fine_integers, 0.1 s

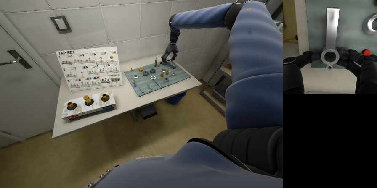R 928 -553 31, 0 1 -100, -16 99 1, 40, tips 0 -33 159, 15 30 161, -15 29 160. Base. Camera 132 -29 592, 62 -18 -77, -28 -96 0
92781,-55294,3100,2448,-31293,-100,4044,0,-3317,15880,1517,3045,16053,-1517,2909,16003,0,0,0

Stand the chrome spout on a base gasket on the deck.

92838,-55272,3494,2447,-31287,-97,2517,0,-2399,15551,1517,2071,15715,-1517,2162,15778,3,-2,0
